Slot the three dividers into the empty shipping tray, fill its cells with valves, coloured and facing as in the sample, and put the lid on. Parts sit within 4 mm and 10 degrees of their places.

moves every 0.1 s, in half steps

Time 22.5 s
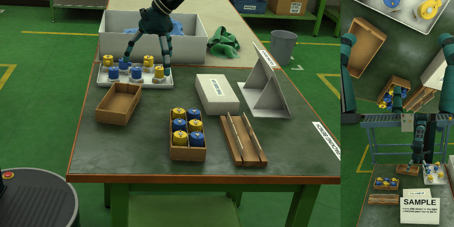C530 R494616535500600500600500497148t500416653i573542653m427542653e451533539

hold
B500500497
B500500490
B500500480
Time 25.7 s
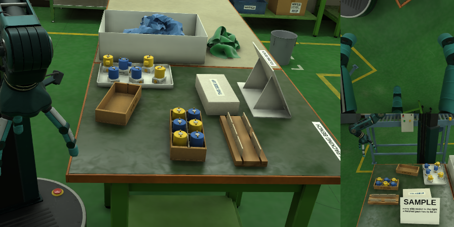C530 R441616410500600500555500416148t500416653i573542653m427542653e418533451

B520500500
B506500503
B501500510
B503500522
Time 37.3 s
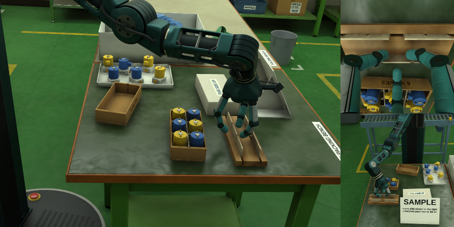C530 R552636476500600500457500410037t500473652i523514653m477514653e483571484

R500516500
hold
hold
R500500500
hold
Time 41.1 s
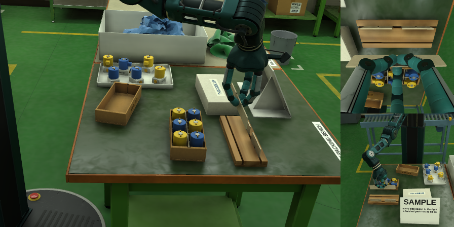C530 R552615476500600500457500410000t500492652i506504652m491505653e483548484

hold
hold
R491498505
R479498512500502500500
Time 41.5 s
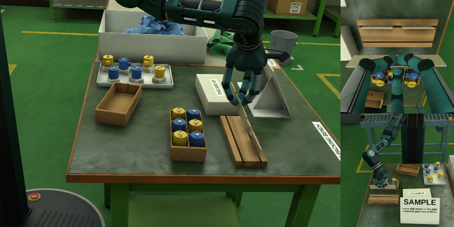C530 R551615477500600500457500410000t500492652i506504652m491505653e482550484

R466500518
R458500522500504503500
R448504528500506503500
R439506530500506503500
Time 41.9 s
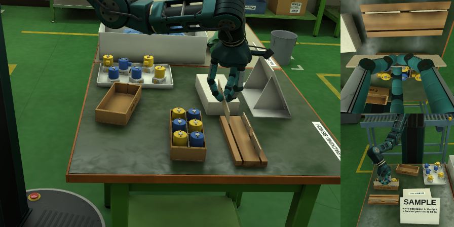C530 R541615482499600499454499411000t500492652i506504652m491505653e473564488

R435504531500504503500
R435500531500504503500
R436500530500506503500
R439500527501506504500
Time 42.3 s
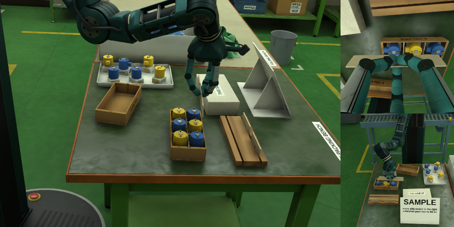C530 R527615488498600499451498413000t500492652i506504652m491505653e461576493

R442502527501506504500
R442506527500506503500
R441506529500504503500
R442504527500504503500
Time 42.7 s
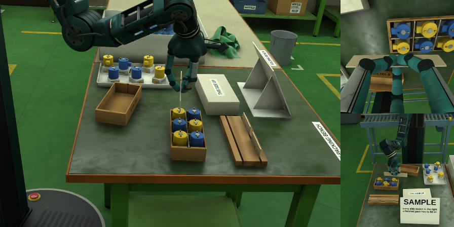C530 R514616494496600499447497415000t500492652i506504652m491505653e450584498

R444504526501506504500
R444504526501506504500
R446504526500506503500
R448506525500506503500
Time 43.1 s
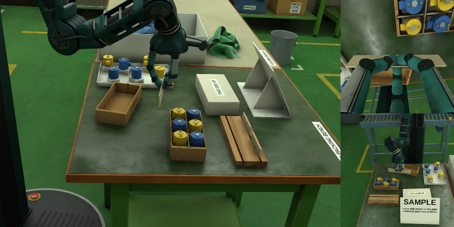C530 R502617500494600499444496418000t500492652i506504652m491505653e440588502

R448508525500506503500
R447510523500504503500
R448510522500504503500
R450508524500506503500
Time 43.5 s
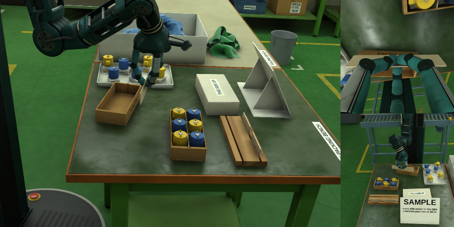C530 R490619505493600499441495420000t500492652i506504652m491505653e429592506

R451508522500506503500
R450510521501506504500
R451512520
R454518517500502503500
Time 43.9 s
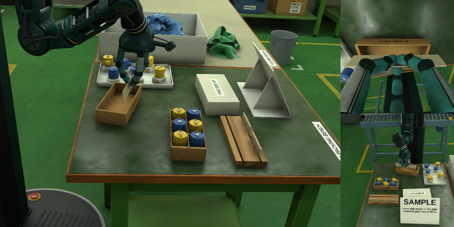C530 R479621509491600500438494422000t500492652i506504652m491505653e418593509

R460526515
R469532513
R478528511
R485520507
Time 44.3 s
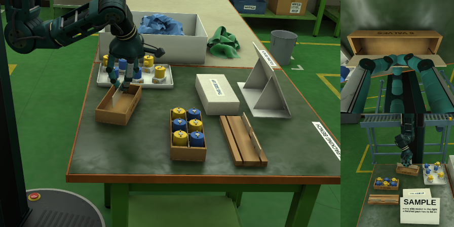C530 R473627512490599499438493422000t500492652i506504652m491505653e409593511

R493510504
hold
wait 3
R500500500
R501502502
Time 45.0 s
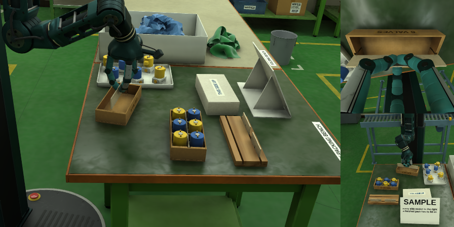C530 R473628512490599499438493422000t500492652i506504652m491505653e407593512

R500504503
R500506500
R500508500
R500508500
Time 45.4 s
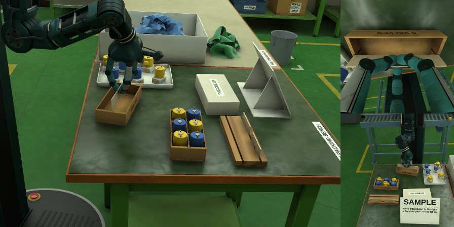C530 R473629512490599499438493422000t500492652i506504652m491505653e406593512

R500508500
R500508500
R500508500
R500508500
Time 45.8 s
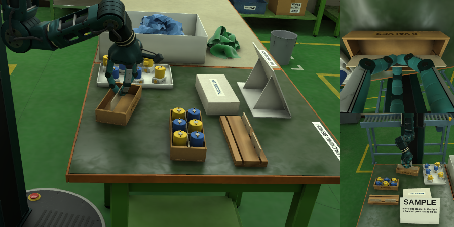C530 R473631512490599499438493422000t500492652i506504652m491505653e406593512

R500508500
R498508501
R498510501
R500510500
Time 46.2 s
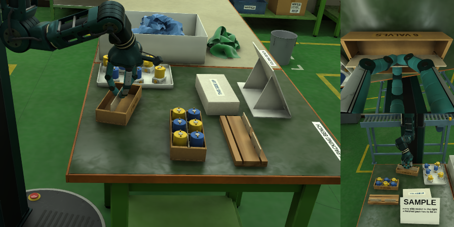C530 R472633512490599499438493422000t500492652i506504652m491505653e405593512

R500508500
R500508500
R500508500
R500508500
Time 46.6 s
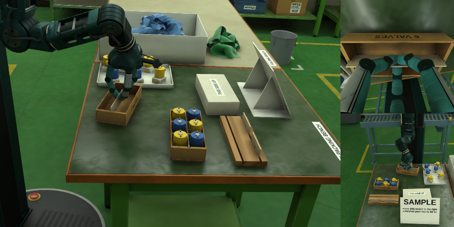C530 R473635512490599499438493422000t500492652i506504652m491505653e405593512

R500508500
R500508500
R501508502
R500508500
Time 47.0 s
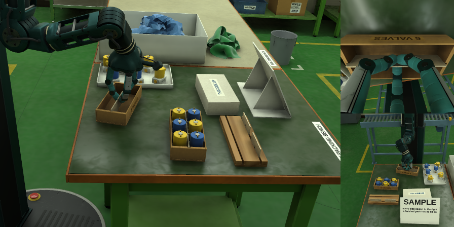C530 R473637513490599499438493422000t500492652i506504652m491505653e404593512

R500508500
R500506500
R500504500
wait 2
Rt500506497i491495494m512493493
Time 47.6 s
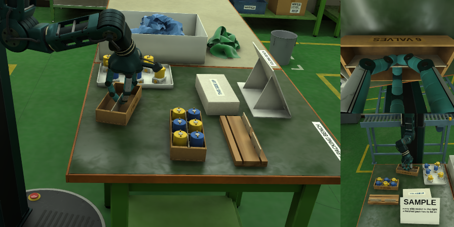C530 R473638512490599499438493422000t500492652i506504652m491505653e404593512

Rt500499498i498499497m504497496
Rt500492500i507504499m496502498
Rt500490501i509505501m494504500
Rt500490502i510506502m493504500
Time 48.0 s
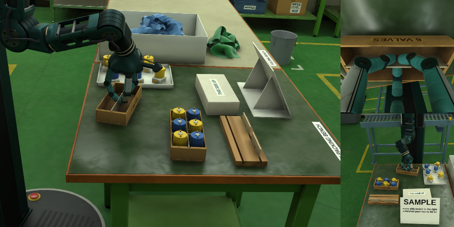C530 R473638512490599499438493422011t500486652i511506651m488507652e404593512

Rt500496501i506503502m496503501
Ri502501500
hold
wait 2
R500492500
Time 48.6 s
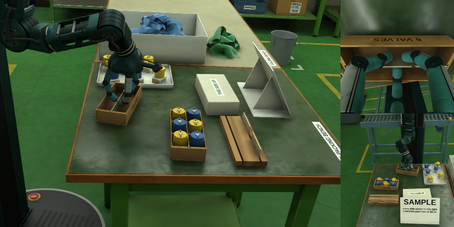C530 R473638512490599499438493422021t500481653i516509652m484509653e404593512

R500482500
R502470499
R502464499
R507460496499504496500
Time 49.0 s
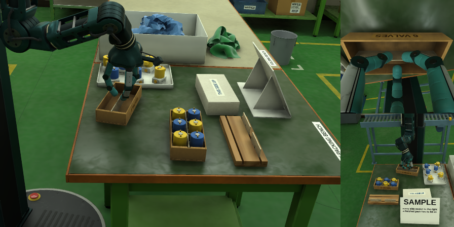C530 R473632512490600499438493422021t500481653i516509652m484509653e405593512

R518460493499508493500
R535462489501510492500
R552466488501510492500
R559474487499510493500
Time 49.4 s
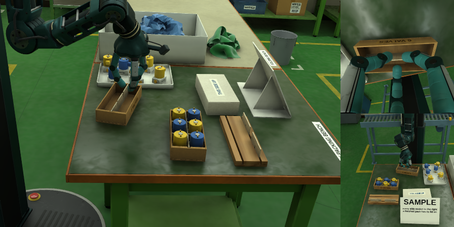C530 R480624510496600500432497426021t500481653i516509652m484509653e411593511

R558484486499510493500
R555492485499514493500
R551496486500518497500t500499500
R554498487500520500500
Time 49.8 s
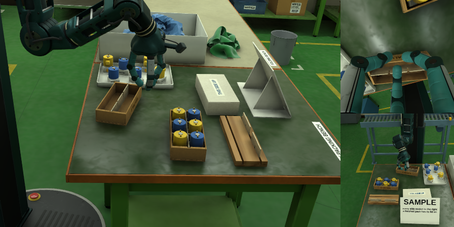C530 R492622507500600500425500434021t500481653i516509652m484509653e421593509

R557500484499520498500i501501501m499500500
R557500481499520498500
R557500481500520500500i501501500
R557500484500520500500
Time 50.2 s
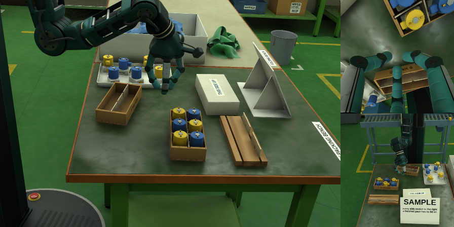C530 R505622504499600500416499446023t500480653i517510653m483510653e431591507

R557498484499520498500t500499500
R558498483499520498500m499500500
R558498483499520498500i501501500
R558498483499520498500
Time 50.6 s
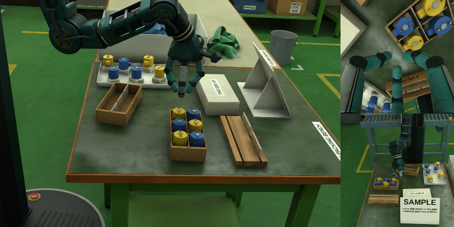C530 R517622500499600499409499459024t500480653i517510652m483510653e441588505

R557500484500520497500t500499500m499501500
R557500484502520499500
R555500485500520500500
R557498487499518498500
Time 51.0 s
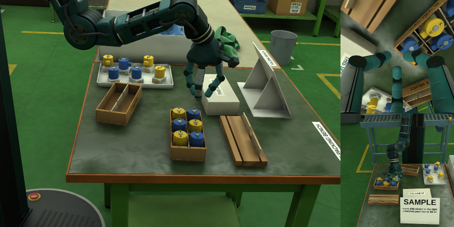C530 R530622497499600500404499474026t500479653i518511652m482511653e451584503

R556500490499518498500t500499500i501501500
R557500494499520498500m499500500
R557500497499520498500
R560502497499514498500
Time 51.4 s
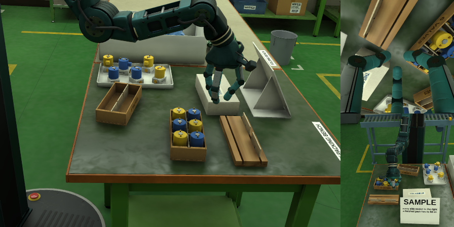C530 R542622495499600499401499488027t500478653i519511652m481511653e461578503

R560508497500508497500
R561516499502504499500
R560524497
R550532498499500498500
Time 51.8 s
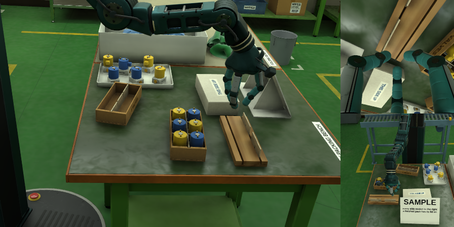C530 R555625494499600500400499492028t500478653i519511652m481511653e473568502

R534538500
R517538499
R504534499
R499528498
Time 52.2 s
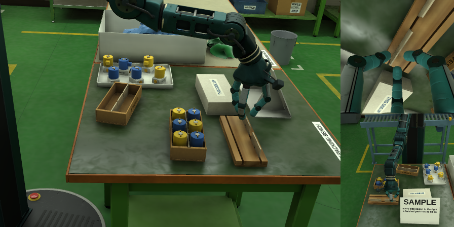C530 R560633494499600499400499492028t500478653i519511652m481511653e479562502

R500522500
R500512500
R500504500
hold
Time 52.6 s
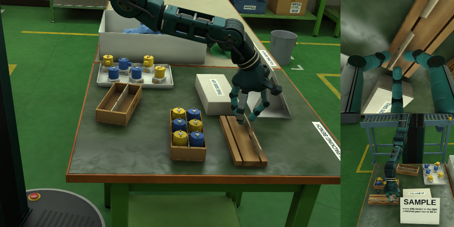C530 R560636494500600499400500492028t500478653i519511652m481511653e479561502

hold
R498500501t500502500i498499500m502499500
R497502503t500504499i496498499m505497498
R497502503t500503500i498499500m503499500
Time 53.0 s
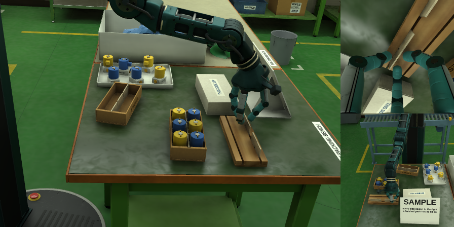C530 R560636494500600499400500492022t500480652i517510652m484509652e479561502

Rt500505500i496498500m504497500
Rt500505500
Rt500505500i496498500m504497500
Rt500505500i496498500m505497500
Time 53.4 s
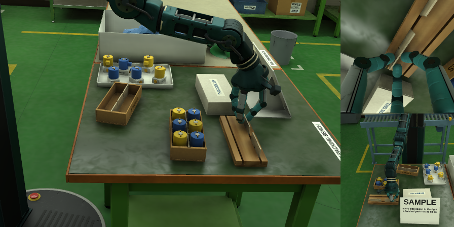C530 R559636495500600499400500492013t500486653i514508652m487507653e478562502

Rt500505500i496498500
Rt500505500i496498500m505497500
Rt500500499i496498500m505497500
Rt500499499i495497500m506497499
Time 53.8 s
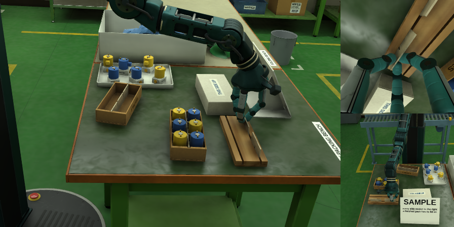C530 R559636495500600499400500492005t500488653i510506653m491505654e479562502

Ri495497500
Ri495497500m501499499
Rt500504498i496498497m505497497
Rt500507497i493496494m509495494
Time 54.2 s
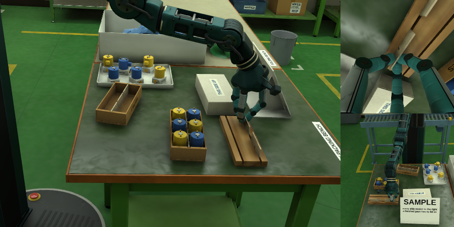C530 R559636495500600499400500492002t500488652i507504653m493504653e478562502

Rt500510496i489494492m513492492
hold
Rt500508496
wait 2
Rt500512494i485491490m517490489
